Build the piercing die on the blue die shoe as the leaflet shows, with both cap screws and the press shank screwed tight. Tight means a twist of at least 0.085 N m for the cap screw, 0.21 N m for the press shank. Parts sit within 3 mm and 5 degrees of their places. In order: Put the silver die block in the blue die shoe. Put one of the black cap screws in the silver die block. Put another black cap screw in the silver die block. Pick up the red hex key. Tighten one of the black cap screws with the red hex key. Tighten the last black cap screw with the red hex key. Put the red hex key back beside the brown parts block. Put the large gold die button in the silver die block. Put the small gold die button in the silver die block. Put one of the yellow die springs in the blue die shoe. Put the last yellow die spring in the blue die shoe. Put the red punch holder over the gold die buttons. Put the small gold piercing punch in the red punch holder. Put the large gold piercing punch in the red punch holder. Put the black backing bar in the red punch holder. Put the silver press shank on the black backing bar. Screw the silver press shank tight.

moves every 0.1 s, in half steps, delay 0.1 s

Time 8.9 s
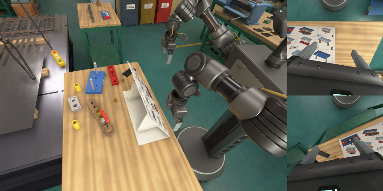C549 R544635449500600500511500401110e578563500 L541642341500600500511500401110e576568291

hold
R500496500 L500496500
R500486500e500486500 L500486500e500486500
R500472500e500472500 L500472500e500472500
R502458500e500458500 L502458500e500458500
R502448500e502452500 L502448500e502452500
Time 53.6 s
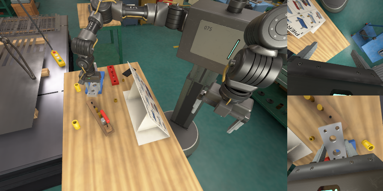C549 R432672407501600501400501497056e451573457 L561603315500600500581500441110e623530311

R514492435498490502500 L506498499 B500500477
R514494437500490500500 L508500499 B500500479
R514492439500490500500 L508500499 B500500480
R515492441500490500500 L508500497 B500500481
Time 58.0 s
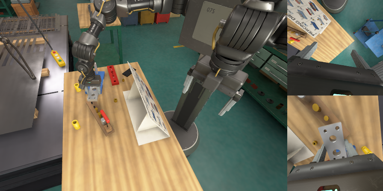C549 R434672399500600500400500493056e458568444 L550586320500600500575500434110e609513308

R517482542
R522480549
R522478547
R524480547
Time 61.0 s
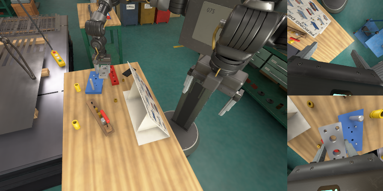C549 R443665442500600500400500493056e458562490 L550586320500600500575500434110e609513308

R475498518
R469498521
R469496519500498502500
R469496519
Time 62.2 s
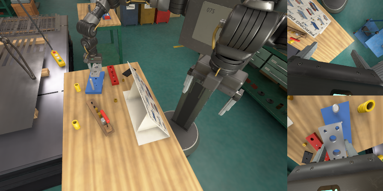C549 R426671449500600500400500493056e457565489 L550586321500600500575500434110e610513308

R477520496
R486526498
R494530499
R500532500
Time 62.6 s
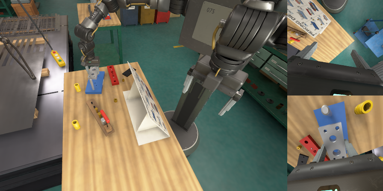C549 R421676449500600500400500493056e457569483 L550586320500600500575500434110e610513308

R502532502
R502532502
R502530502
R502524498
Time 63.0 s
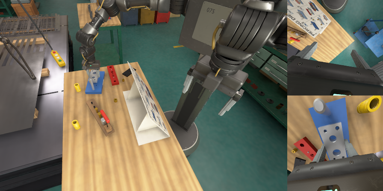C549 R421684449500600500400500493056e457574480 L550586320500600500575500434110e609513308

R500518500
hold
R502498500
hold
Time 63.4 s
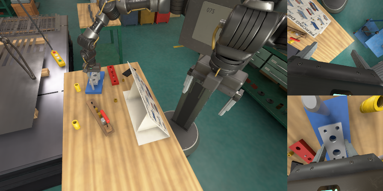C549 R420689449500600500400500493056e457577478 L550586320500600500575500434110e609513308

hold
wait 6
R502496502
R502498502
R502500502
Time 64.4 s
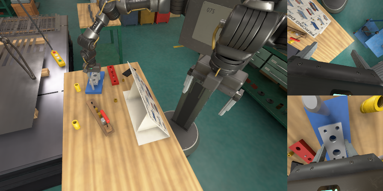C549 R421689449499600500400499493056e457577478 L550586320500600500575500434110e609513308

R502500502
hold
hold
hold
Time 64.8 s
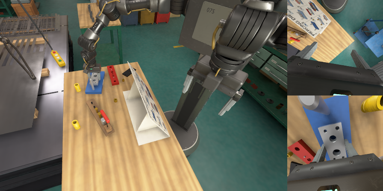C549 R421690449499600500400499493056e457578478 L550586320500600500575500434110e609513308

hold
hold
R502494502
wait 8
R502496502
hold
R502498500
hold
R502500502
R502500502
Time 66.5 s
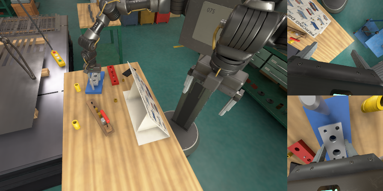C549 R421691449499600500400499493056e457578478 L550586320500600500575500434110e609513308

hold
R502496502
R502496502
hold
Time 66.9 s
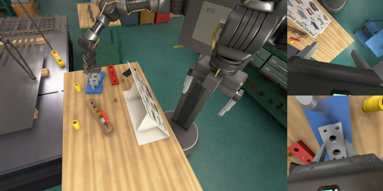C549 R421692449499600500400499493056e457579477 L550586320500600500575500434110e609513308

R502498502
hold
R502498502
R502498502
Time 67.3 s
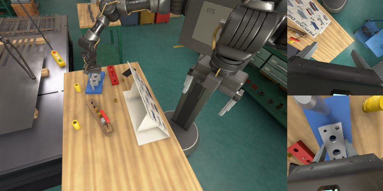C549 R421692449499600500400499493056e457579477 L550586320500600500575500434110e609513308

hold
R502498502
hold
hold
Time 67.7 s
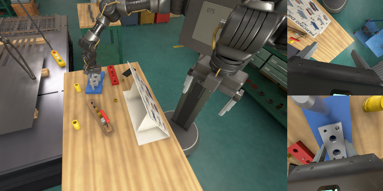C549 R421693449499600500400499493056e457580477 L550586320500600500575500434110e609513308

R502496502
hold
R502498500
R502500500
hold
R502502500500500500500
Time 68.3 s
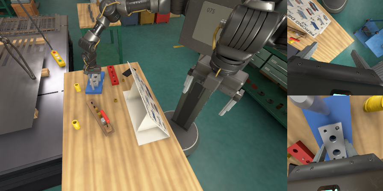C549 R421693449500600500400500493056e457580476 L550586320500600500575500434110e609513308

hold
R502504500
hold
R500494500500500500500
hold
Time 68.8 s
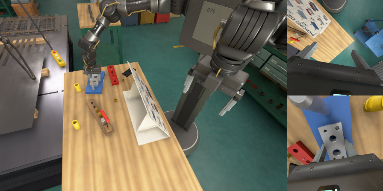C549 R421693449500600500400500493056e457581476 L550586320500600500575500434110e609513308

hold
R502494500
hold
hold
hold
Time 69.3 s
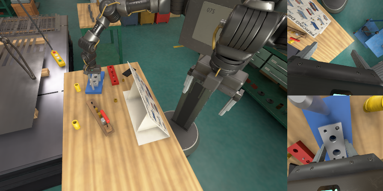C549 R421693449500600500400500493056e457580476 L550586320500600500575500434110e609513308

R502494500500500502500
hold
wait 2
R502500500500500500516
hold
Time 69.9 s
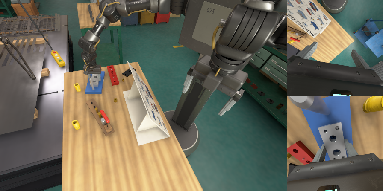C549 R421693449500600500400500493056e457580477 L550586320500600500575500434110e609513308

hold
hold
hold
hold
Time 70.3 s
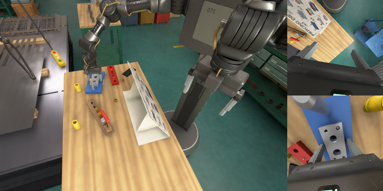C549 R421693449500600500400500493072e457580476 L550586320500600500575500434110e609513308

hold
R500494502
R502490502
R500482500
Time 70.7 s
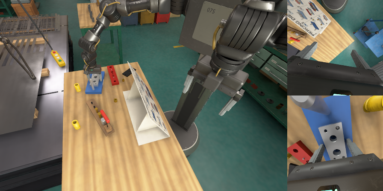C549 R421693449500600500400500493072e457580476 L550586320500600500575500434110e609513308

R500476500
R500468500
R500464500
R500466500
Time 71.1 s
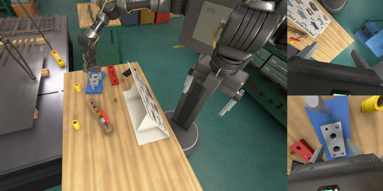C549 R421688449499600500400499493072e457577479 L550586320500600500575500434110e609513308

R500470500
R502478500
R502484500
hold
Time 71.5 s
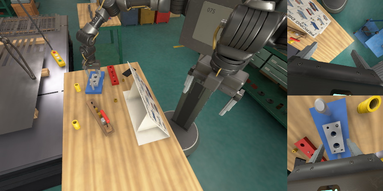C549 R421682449499600500400499493072e457573481 L550586320500600500575500434110e609513308

hold
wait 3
R500500498
hold
hold
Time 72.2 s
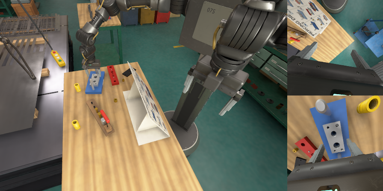C549 R421682449500600500400500493072e457573481 L550586320500600500575500434110e609513308

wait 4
R500500500
hold
R500496500500500500497
R500484500
R500468498500500500490
R499450496500500500495
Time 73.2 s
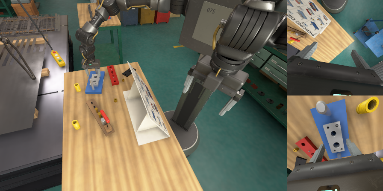C549 R421680449500600500400500493062e457572482 L550586320500600500575500434110e609513308

R501438492500498500496
R503436483500496500500
R505444471500492500487
R506466452500484498500
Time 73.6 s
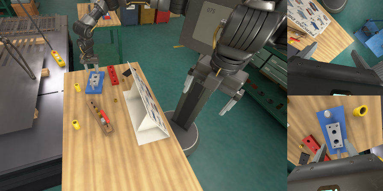C549 R421669447499600500400499491051e457567485 L550586321500600500575500434110e609513308

R507486434502478498494
R510498425502474500500
R509500421500474500493
R510500423500472500500
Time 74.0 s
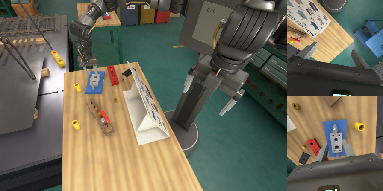C549 R423666435500600500403500477039e455565477 L550586320500600500575500434110e609513308

R510500423500474500494
R512502425500474500500
R510504427500476500500
R509518432500476500500
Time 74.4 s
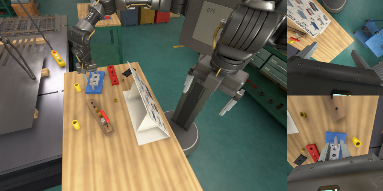C549 R424666420500600500408500460032e455565464 L550586321500600500575500434110e609513308

R508532436500480500500
R508542438500484500500
R508540436498484500503
R508538438500484502500
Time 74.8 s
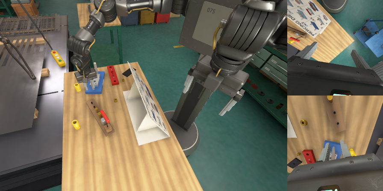C549 R426673407500600500414501448032e457569451 L550586320500600500575500434110e609513308

R509540442500484502495
R506548452500488500500
R505556469498492500500
R500550486
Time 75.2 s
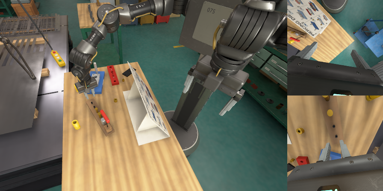C549 R427681397500600500420501441030e462576437 L550586320500600500575500434110e609513308

R499538496
R500520500
hold
hold
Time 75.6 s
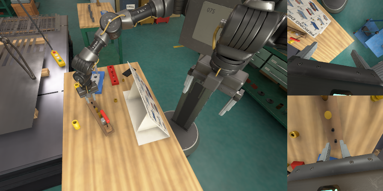C549 R427688396500600500420500440030e465583433 L550586321500600500575500434110e609513308

hold
hold
hold
hold
hold
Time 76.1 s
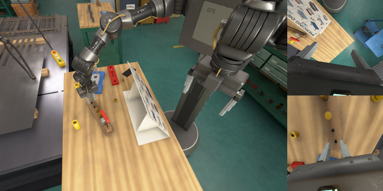C549 R427688396500600500420500440030e465583433 L550586320500600500575500434110e609513308

R500500500
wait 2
R498510498500500500494
R497518496500500500492
R497524496
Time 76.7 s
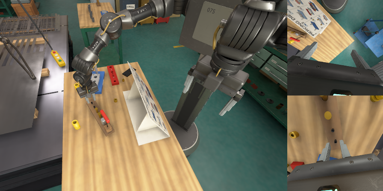C549 R427688396500600500420500440030e465584432 L550586320500600500575500434110e609513308

R498524498
R500522500
R500518500
hold
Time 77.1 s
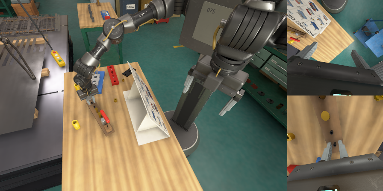C549 R427693395500600500420500440022e468589429 L550586320500600500575500434110e609513308

hold
R498500500
hold
hold
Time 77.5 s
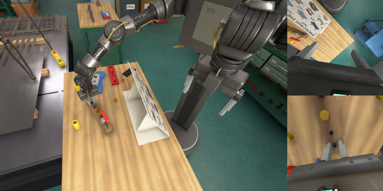C549 R427694395500600500420500440022e469590428 L550586320500600500575500434110e609513308

hold
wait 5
R502500502
R504500501500500500478
hold
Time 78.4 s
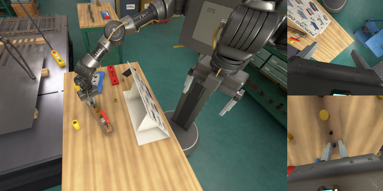C549 R427694395500600500420500440022e469590428 L550586320500600500575500434110e609513308

hold
hold
hold
hold
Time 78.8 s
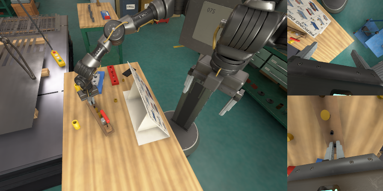C549 R427694395500600500420500440009e469590429 L550586320500600500575500434110e609513308

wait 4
R500496500
R500492502
R498488502
R500488502
R500486502
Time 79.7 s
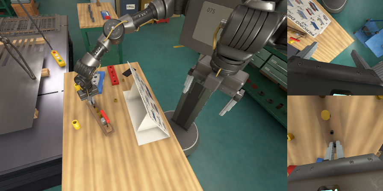C549 R427693395500600500420500440009e468588430 L550586320500600500575500434110e609513308

R502484500
R502480500
R500478498
R498474500
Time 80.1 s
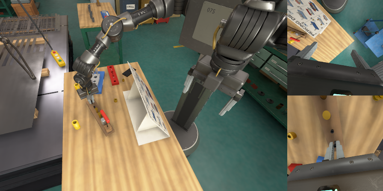C549 R427690395500600500420500440009e466586431 L550586320500600500575500434110e609513308

R500472502
R500470502
R500476500
R500484500
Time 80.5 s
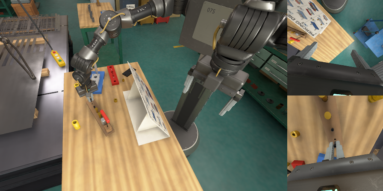C549 R427685396500600500420500440009e464581434 L550586320500600500575500434110e609513308

hold
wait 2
R500500500
hold
hold
